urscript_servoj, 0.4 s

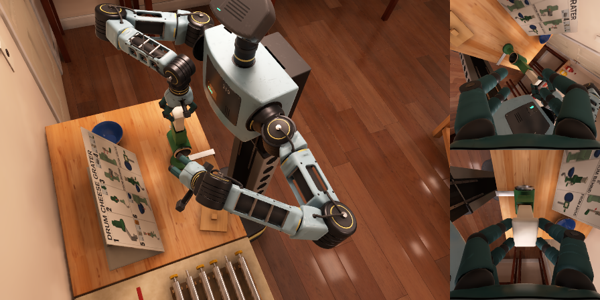R joints 100 25 -79 136 110 -100 121, 238 -60 331, -1 -11 -99, 99 -16 1, 33, tips 19 -24 130, 19 26 131, -19 25 131, -19 -25 130. L joints 73 87 -53 130 -45 77 -16, 331 178 400, -5 -68 -73, 52 -64 57, 53, tips 18 34 131, 19 -35 131, -19 -34 131, -19 34 131. Torso joints 842. Base. Camera 548 602 1301, -33 -41 -85, -86 51 8
servoj([1.7489, 0.4437, -1.3799, 2.3700, 1.9208, -1.7381, 2.1149]) # right
rq_move(179) # right
set_thumb([0.019, -0.024, 0.130]) # right
set_index([0.019, 0.026, 0.131]) # right
set_middle([-0.019, 0.025, 0.131]) # right
set_ring([-0.019, -0.025, 0.130]) # right
servoj([1.2674, 1.5258, -0.9281, 2.2657, -0.7906, 1.3395, -0.2721]) # left
rq_move(135) # left
set_thumb([0.018, 0.034, 0.131]) # left
set_index([0.019, -0.035, 0.131]) # left
set_middle([-0.019, -0.034, 0.131]) # left
set_ring([-0.019, 0.034, 0.131]) # left
set_torso([0.842])
set_base([0.000, 0.000, 0.0000])

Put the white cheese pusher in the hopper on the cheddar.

servoj([1.7399, 0.4456, -1.3936, 2.3772, 1.9033, -1.7303, 2.1165]) # right
rq_move(212) # right
set_thumb([0.019, -0.005, 0.124]) # right
set_index([0.019, -0.007, 0.116]) # right
set_middle([-0.019, -0.007, 0.116]) # right
set_ring([-0.019, 0.006, 0.117]) # right
set_middle([-0.019, -0.035, 0.131]) # left
set_base([0.000, 0.000, -0.0002])
